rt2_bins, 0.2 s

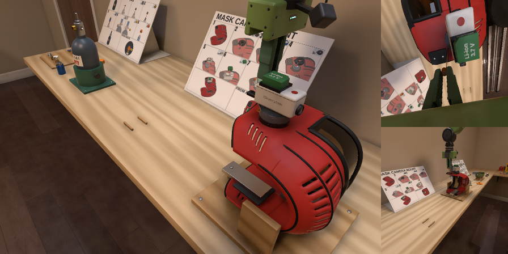R 837 -174 256, 0 0 -100, -91 42 0, 11. Camera 382 -217 462, 74 32 -59, 40 -92 1

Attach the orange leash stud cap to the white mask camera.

0 120 132 131 128 128 128 255
